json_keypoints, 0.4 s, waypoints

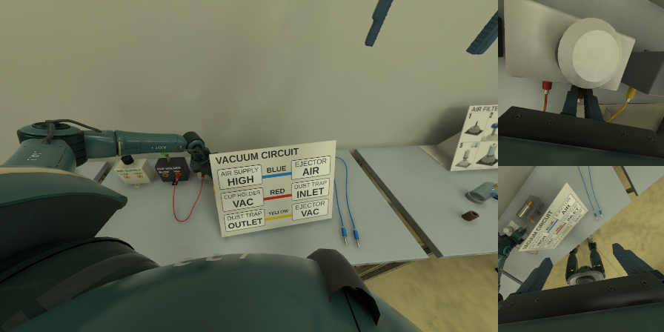R 449 -71 563, 0 0 -100, 0 -100 0, 110. L 476 359 57, 22 -11 -97, 46 -87 20, 13. Base. Head 24 46. Camera 100 31 602, 64 28 -71, 40 -92 0
{"right": {"points": [448.7, -71.0, 682.9, 448.9, -5.8, 563.0, 449.0, -135.8, 562.8]}, "left": {"points": [449.5, 371.6, 173.5, 483.3, 344.4, 60.4, 468.4, 372.8, 53.9]}, "base": [0.0, 0.0, 0.000], "head": [0.415, 0.799]}

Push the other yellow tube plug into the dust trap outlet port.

{"right": {"points": [451.2, -69.2, 681.6, 451.2, -4.2, 561.6, 451.2, -134.2, 561.6]}, "left": {"points": [463.2, 380.5, 173.6, 496.3, 359.8, 59.6, 487.1, 377.1, 55.6]}, "base": [0.2, 0.1, 0.000], "head": [0.414, 0.797]}
